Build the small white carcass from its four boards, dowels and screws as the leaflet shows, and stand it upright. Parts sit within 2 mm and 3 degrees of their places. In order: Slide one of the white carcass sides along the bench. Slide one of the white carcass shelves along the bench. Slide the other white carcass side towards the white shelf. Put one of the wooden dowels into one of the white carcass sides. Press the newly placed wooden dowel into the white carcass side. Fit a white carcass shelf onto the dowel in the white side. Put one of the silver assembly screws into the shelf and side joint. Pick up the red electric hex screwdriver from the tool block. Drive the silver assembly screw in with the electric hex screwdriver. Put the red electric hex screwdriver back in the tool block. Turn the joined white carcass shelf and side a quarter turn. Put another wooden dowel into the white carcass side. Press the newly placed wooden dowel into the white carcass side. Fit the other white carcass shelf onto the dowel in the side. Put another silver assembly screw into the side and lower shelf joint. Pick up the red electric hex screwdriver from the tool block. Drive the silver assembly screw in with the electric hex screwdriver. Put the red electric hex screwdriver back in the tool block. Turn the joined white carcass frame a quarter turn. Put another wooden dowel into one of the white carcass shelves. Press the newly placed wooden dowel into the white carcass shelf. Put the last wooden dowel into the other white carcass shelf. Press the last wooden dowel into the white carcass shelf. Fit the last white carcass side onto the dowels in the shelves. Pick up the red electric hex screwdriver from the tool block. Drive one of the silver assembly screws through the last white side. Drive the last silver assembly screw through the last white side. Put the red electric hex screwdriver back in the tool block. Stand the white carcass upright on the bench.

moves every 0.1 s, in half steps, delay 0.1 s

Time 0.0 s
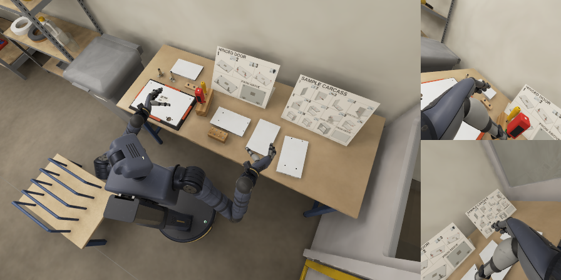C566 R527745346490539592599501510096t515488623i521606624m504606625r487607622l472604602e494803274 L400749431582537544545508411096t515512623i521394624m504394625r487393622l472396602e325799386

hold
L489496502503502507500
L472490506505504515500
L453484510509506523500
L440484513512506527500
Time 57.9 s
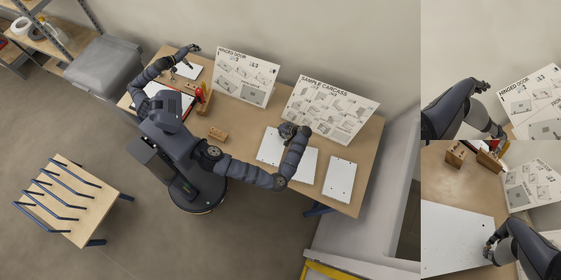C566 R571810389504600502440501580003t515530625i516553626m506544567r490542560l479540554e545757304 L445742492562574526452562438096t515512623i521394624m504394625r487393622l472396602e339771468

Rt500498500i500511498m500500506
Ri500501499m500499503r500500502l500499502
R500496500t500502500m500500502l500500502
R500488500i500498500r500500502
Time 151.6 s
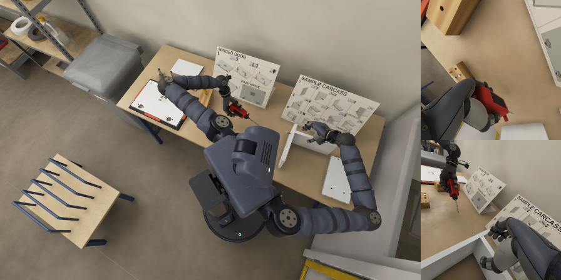C566 R593767369468595507487488598049t515515624i521579626m504579625r487580622l473582610e618732263 L508784420578544455554416511035t516477624i524428626m505427626r488438620l473433609e421704413

R521526515498532510500 L546538469478492471500
R522526513498532510500e500500498 L546536467480490471500
R522526513498532510500 L546534469481488473500
R520522511498530508500 L543530471484488478500t506455479r499500500
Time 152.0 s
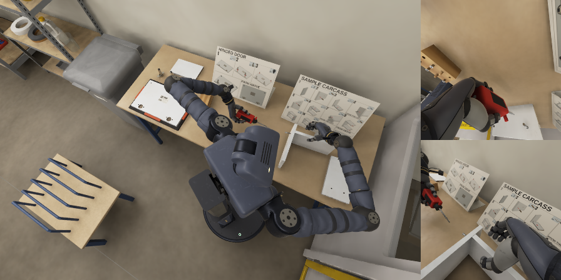C566 R598774373463592513512491599049t515515624i521579626m504579625r487580622l473582610e618733263 L519792413587517454532410528035t516477624i524428626m505427626r488438620l473433609e426710420

R516520510499524506500 L543522473489492485500
R509512504499512504500 L538510476495496493500
L531502482
L517500489
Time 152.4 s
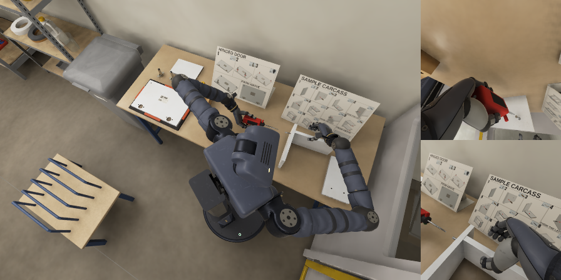C566 R602778375461590518529494595049t515515624i521579626m504579625r487580622l473582610e618734263 L529796408591503459519409538035t516478624i524428626m505427626r488438620l473433609e434715426

hold
R500498500
hold
Lt506454479i496531489r500499500
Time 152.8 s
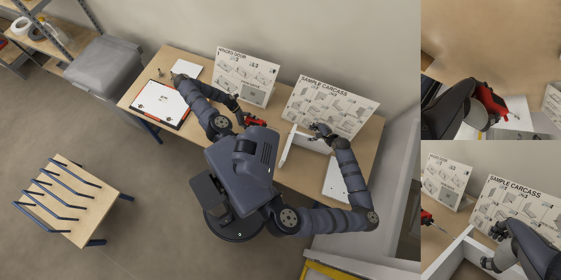C566 R602778375461590518529494595049t515515624i521579626m504579625r487580622l473582610e618734263 L531796407591503460519409538035t516478624i524428626m505427626r487438621l473433609e435716427

hold
R498502500
R491516502 Lr500502500
R485532505
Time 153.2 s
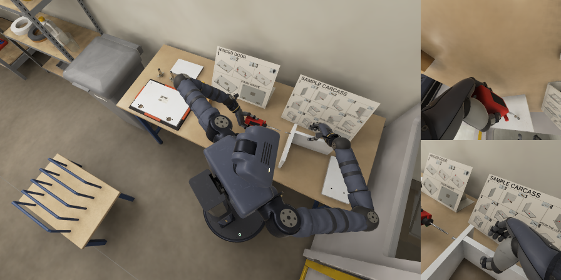C566 R602778375461590518529494595049t515515624i521579626m504579625r487580622l473582610e617735263 L531796407591503459519409538035t518477624i522427626m504427626r487437620l473433609e435716427

R482538506
R484536507 Lt504455479i498532488r500496501
R487534505
R489528504
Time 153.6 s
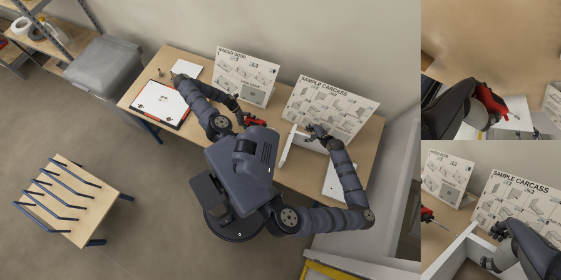C566 R598785377461590518529494595049t515515624i521579626m504579625r487580622l473582610e616739265 L531796407591503459519409538035t518477624i520427626m504427625r487439621l473433609e435716426

R489522504 Lt503455479i501531489r500499500
R491518504
R496510501
R498504500 Lt501456480r500499500
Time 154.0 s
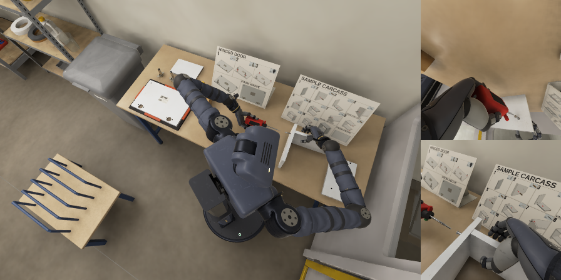C566 R596791378461590518529494595049t515515624i521579626m504579625r487580622l473582610e615742266 L531796407591503459519409538034t519477624i517427625m503428625r487438620l473433609e435716426

hold
hold
Rt500504500i500496500m500495500r500496500l500498500
Rt500505500i500495500r500495500l500497500 Lt500456480i503532489r501499501
Rt500505500i500495500m500495500r500495500
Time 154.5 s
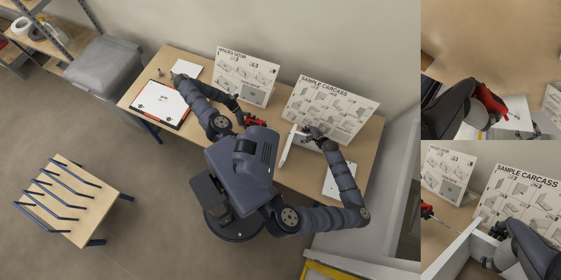C566 R596791378461590518529494595047t515516624i521578626m504578626r487579622l473581610e615742266 L531796407591503459519409538034t519477624i517427625m503428625r487439620l473433609e435716426

Rt500504500i500494500m500495500r500495500l500497500
Rt500504500i500494500m500495500r500495500l500497500
Rt500504500i500494500m500495500r500495500l500497500 Lt500456480m501519493r500499500
Rt500504500i500494500m500495500r500495500l500497500
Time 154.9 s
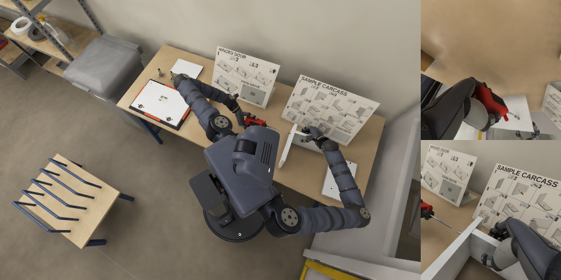C566 R596791378461590518529494595034t515521624i521570626m504571625r487572622l472577610e615742266 L531796407591503459519409538035t517477624i521427626m504427625r488437621l473433609e435716427

Rt500504500i500494500m500495500r500495500l500497500
Rt500504500i500494500m500495500r500495500l500497500 Lr500504499
Rt500504500i500494500m500494500r500495500l500496500
Rt500505500i500494500m500494500r500495500l500496500
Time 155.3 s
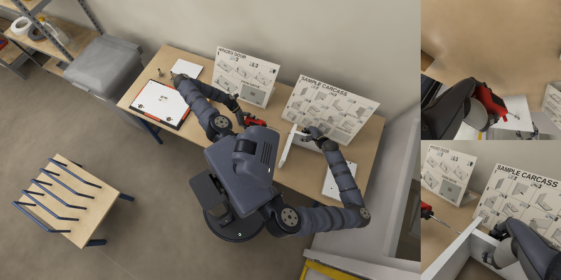C566 R596791378461590518529494595023t515526624i521563626m504564626r487565622l472573610e615742266 L531796407591503459519409538035t514477624i521427626m504426626r487436621l473433609e435716427

Rt500505500m500494500r500495500l500495500 Lt504456480m501521492r500499500
R500500498t500505500i500499499m500494500r500495500l500495500
Rt499500500m500494500r500495500l500494500
Rt500509497i499492497m500497498r500492500l500491500 Lt505456480r501502499
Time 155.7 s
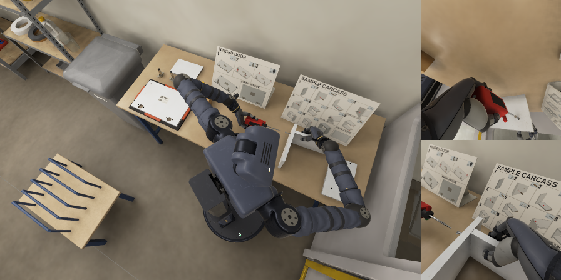C566 R596791378461590518529494595014t516530625i521560626m504558626r487559622l472568610e615742266 L531796407591503459519409538035t514477624i521427626m505426626r487437621l473433609e435716427

Rt502528489i499482494m501493496l500487500
Rt506544477i498474489m501489493 Lr501504499
Rt506547472i498472487m501487493r501492496
Ri497471486m500486493r502491496
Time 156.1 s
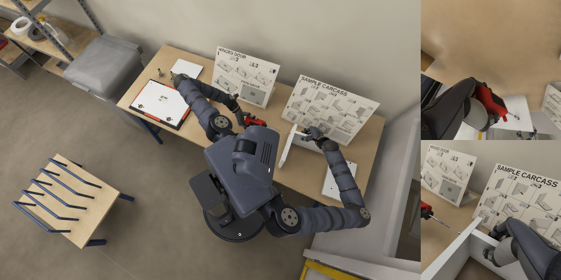C566 R596791378461590518529494595010t516532624i522558626m504556625r487554623l472555610e615742266 L531796407591503459519409538035t514477624i521427626m505426626r488438621l473433609e435716426

Lt505456480r500499500
R500500500498500500500
Rt506546472
Lr500503499
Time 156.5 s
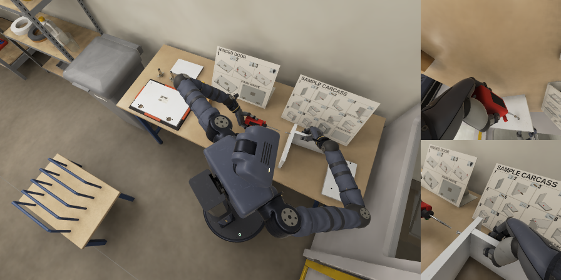C566 R596791378461591518529494595009t516533624i521558626m502556625r488554622l472553610e615742266 L531796407591503459519409538035t515477624i521427626m505426626r488437621l473433609e435716427

L500498498
R498504498 L508496493
R498508498 L514494491t505456480r500501500
R500512500 L519496488
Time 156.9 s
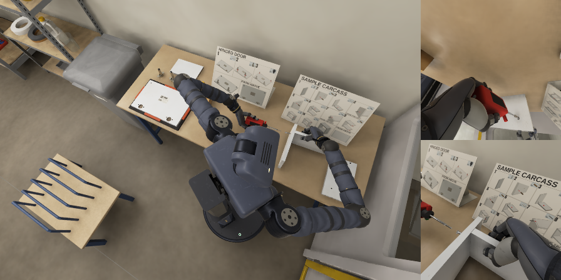C566 R596791378462591518529494595009t516533624i521558626m502556625r488554622l472553610e615742266 L532796406591503459519409537035t515477624i521427626m505426626r488438620l473433609e435716427

R500516500 L519498490i499532488r500499500
R498520498e500500502 L511498496
R498522498
R498524498 L502500500t506456480r500501500
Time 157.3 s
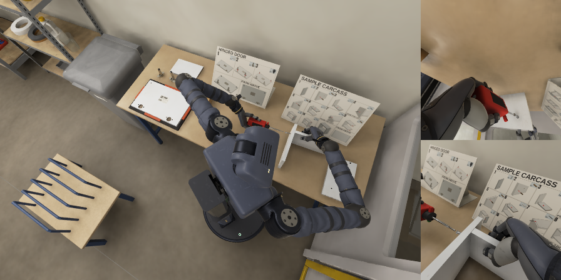C566 R596791378462590519529493595009t517533624i522558626m502556625r488553622l472553610e615742266 L535795404591503459519409537035t515477624i523427626m505426626r488438620l473433609e437716428

hold
hold
Lr500499500
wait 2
Lr500501500
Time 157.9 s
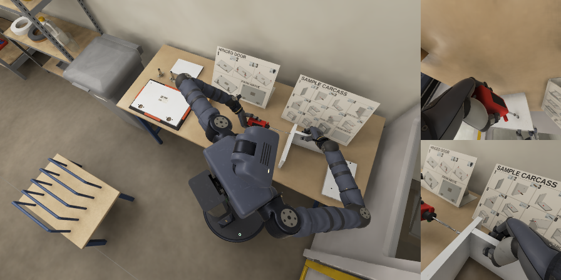C566 R596792378462590519529493595009t517533624i522558626m502556625r488553622l472553610e615742266 L535795404591503459519409537035t516477624i523427626m505426626r488438620l473433609e438716428

hold
L503500505
Lr500499500
L503500503
hold
Lt506456480r500501500
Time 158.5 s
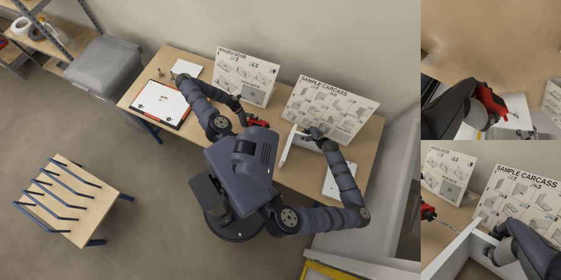C566 R596792378462590519529493595009t517533624i522558626m502556625r488553622l472553610e615741266 L535795405591503459519409537035t516477624i523427626m505426626r488437620l473433609e438716428

hold
R498526498
R498528498 Lr500499500
R498530498
hold
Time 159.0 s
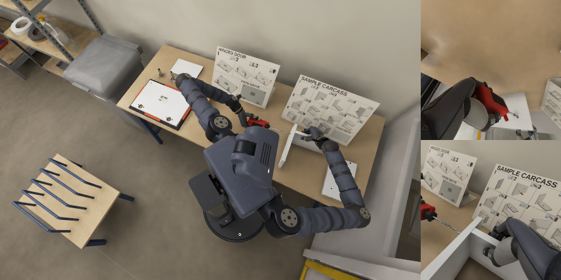C566 R596792378462590519529492595009t517533624i522558626m502556625r488553622l472553610e615742266 L535795405591503459519409537035t517477624i523427626m505427626r488438620l473433609e438716428

Lr500501500
hold
hold
L504502501r500499500
L506504499498500500500
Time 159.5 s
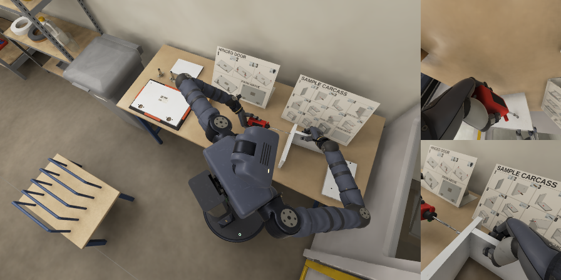C566 R596792378462590519529492595009t517533624i522558626m502556625r488553622l472553610e615742266 L535795405591503459519409537035t517477624i523427626m505427626r488438620l473433609e438716428

hold
Lm500520492r500501500
hold
hold
Lr500499500
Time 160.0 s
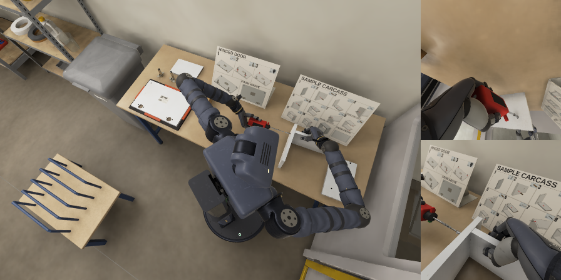C566 R596792378462590519529492595009t517533624i522558626m502556625r488553622l472553610e615742266 L536796404591502459519410538035t517477624i523427626m506427625r488438620l473433609e438717429

hold
hold
L502500502500502498500r500501500
hold
L502500502
Lr500499500
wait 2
Li497532487r500501500
